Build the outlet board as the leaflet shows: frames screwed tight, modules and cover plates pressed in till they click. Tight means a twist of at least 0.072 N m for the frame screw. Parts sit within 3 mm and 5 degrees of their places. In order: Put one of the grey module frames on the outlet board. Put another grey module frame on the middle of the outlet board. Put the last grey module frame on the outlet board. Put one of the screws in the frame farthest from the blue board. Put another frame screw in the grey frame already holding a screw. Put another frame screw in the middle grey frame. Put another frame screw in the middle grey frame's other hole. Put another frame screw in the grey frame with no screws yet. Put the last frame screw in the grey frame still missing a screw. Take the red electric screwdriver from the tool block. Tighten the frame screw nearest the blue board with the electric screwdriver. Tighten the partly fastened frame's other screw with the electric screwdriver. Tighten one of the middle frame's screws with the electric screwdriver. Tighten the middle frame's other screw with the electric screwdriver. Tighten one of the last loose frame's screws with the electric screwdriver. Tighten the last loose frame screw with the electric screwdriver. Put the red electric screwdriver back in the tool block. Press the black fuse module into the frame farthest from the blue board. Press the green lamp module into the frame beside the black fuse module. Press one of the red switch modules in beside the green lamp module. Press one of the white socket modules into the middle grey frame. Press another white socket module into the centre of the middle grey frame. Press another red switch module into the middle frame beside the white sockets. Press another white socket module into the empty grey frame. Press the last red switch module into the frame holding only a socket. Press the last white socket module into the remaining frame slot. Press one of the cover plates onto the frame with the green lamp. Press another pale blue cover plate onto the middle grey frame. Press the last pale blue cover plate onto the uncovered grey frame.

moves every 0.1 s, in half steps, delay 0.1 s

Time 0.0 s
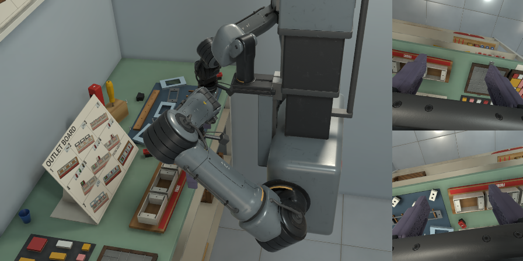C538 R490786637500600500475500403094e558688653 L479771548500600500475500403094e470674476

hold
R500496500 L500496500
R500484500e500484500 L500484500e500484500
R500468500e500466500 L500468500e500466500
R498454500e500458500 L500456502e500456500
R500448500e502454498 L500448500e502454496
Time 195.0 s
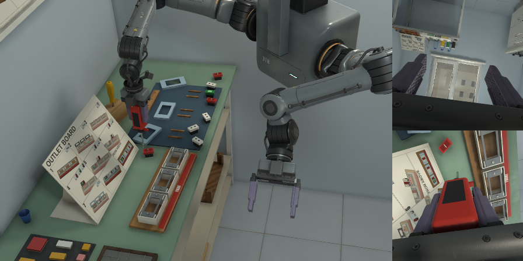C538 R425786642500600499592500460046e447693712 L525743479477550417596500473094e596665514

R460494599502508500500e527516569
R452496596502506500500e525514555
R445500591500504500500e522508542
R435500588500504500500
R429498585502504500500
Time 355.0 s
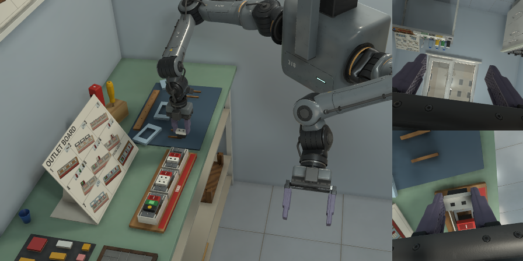C538 R461821666500600500595500468042e478722727 L546743471477550416596500473094e616665506

R480514438500496500500
R487518465
R495512485
hold
hold
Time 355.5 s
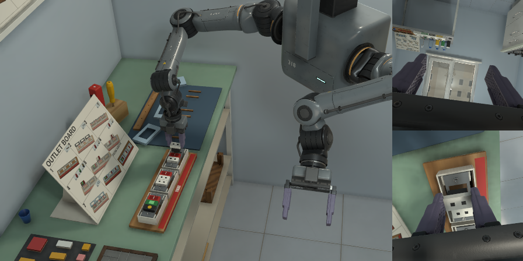C538 R456824648500600500596500471042e471727713 L546743471477550416596500473094e616665506

hold
R500506502
R500512500
R500514500
R500514500
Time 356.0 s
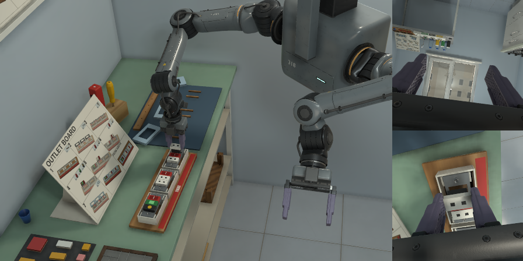C538 R456825648500600500596500471042e471727713 L546743471477550417596500473094e616665506

R500514500
R500514500
R500512500
R500512500
R500518500
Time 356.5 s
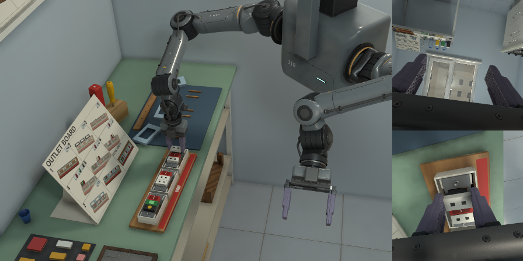C538 R456829648500600500596500471042e472729713 L546743471477550417596500473094e616665506

R500524500
R500522500
R502516500
R502518500
R502518502
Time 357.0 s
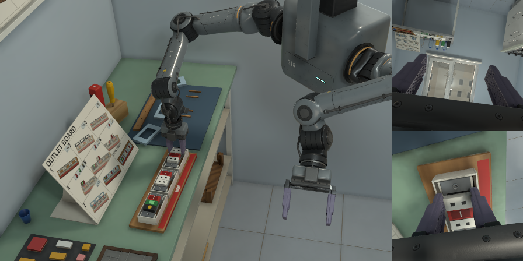C538 R456832648500600500596500471042e472730712 L546743471477550417596500473094e616665506

R502514502
hold
R502508500
R502504500
R500502500
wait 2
R500502500500500498514
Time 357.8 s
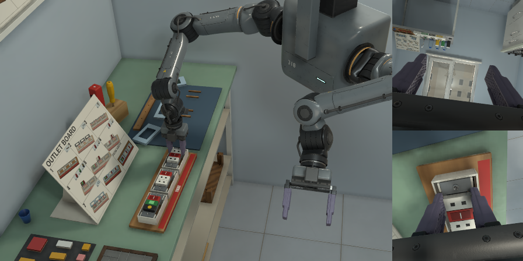C538 R456833648500600500596500471042e472731712 L546743471477550417596500473094e616665506

R500502500500500498510
hold
hold
hold
hold
hold
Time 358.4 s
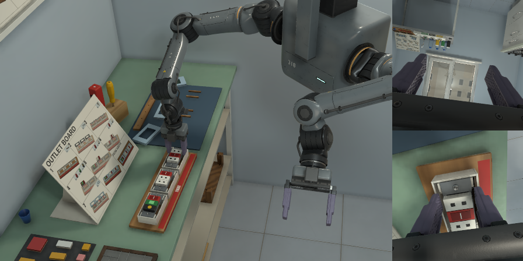C538 R456833648501600500596500471052e472731712 L546743471477550417596500473094e616665506

hold
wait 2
R505482507500502500533
R506466519500506500500
R490474545500510502500
R471490569500512500500
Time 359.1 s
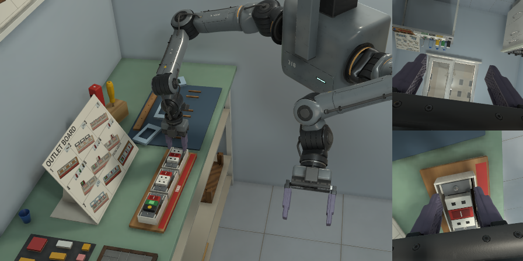C538 R456828651500600500595500468052e472729714 L546743471477550417596500473094e616665506

R452498576500514500500e518480540
R437502572500516500500e513480529
R427500567500514500500
R425500565500512500500
R425500565500512500500
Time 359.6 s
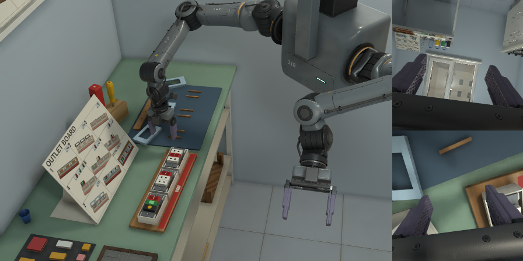C538 R440828671501600500590500456085e477724724 L546743471477550417596500473094e616665506

R427504567500512500500
R431510564500512502500
R440518554500510502500
R460526536502506500500
R480528516
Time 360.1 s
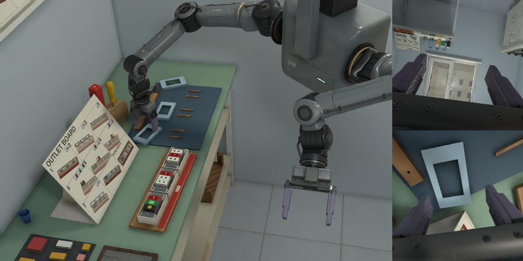C538 R423830687501600500585499447085e476725723 L546743471477550417596500473094e616665506

R494518503
R500506502500500502500
hold
hold
R500520498
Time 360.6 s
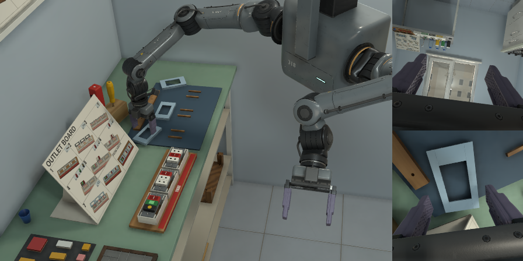C538 R420834689500600500584500446085e475727721 L546743471477550417596500473094e616665506

R500538498
R500538498
R498530498
R498518500
R500510500
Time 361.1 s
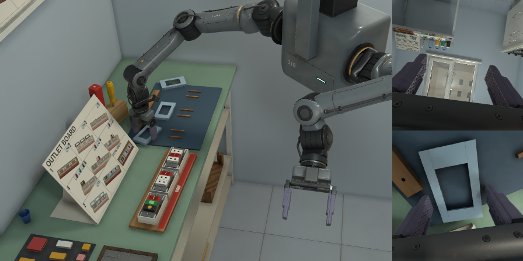C538 R420842689500600500584500446085e474731717 L546743471477550417596500473094e616665506

R500506502
hold
hold
R500500498500500500460
R500500498500500500460
R500500500500500500460
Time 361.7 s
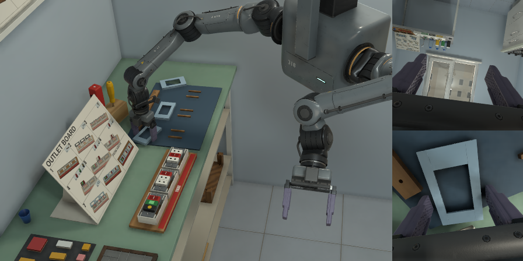C538 R420843688500600500584500446085e474732717 L546743471477550417596500473094e616665506

hold
hold
hold
R500500500500500500460
R500500500500500500490
R500498500500500500490
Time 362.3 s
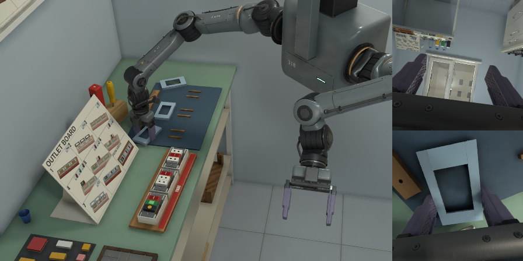C538 R420843689500600500584500446069e474732717 L546743471477550417596500473094e616665506

R500492500500500500490
R498484500e496484502
R498472500e499478508
R500462500
R502466502
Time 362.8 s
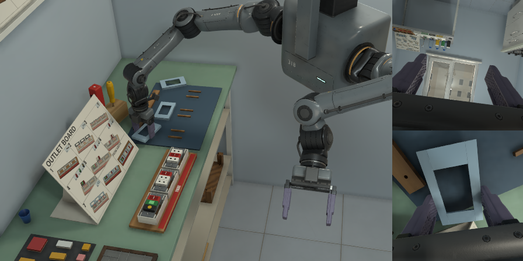C538 R420839689500600500584500446069e474729718 L546743471477550417596500473094e616665506

R500472502
R500486500
R500496498
hold
hold
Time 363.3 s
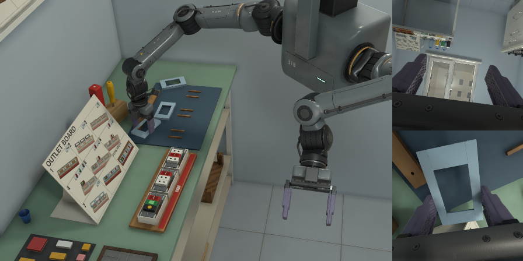C538 R420834689500600500584500446069e475726720 L546743471477550417596500473094e616665506

R500480496
R502460484500498500500
R504454456500496500500
R509460429500494500500
R511476409502494500500
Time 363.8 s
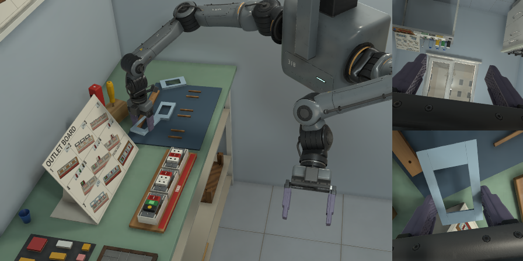C538 R421826682499600500585500448069e475724721 L546743471477550417596500473094e616665506

R510490400502494500500
R510498397500492498500
R512502401500492498500
R512500399498494500500e478504436
R512498397498494500500
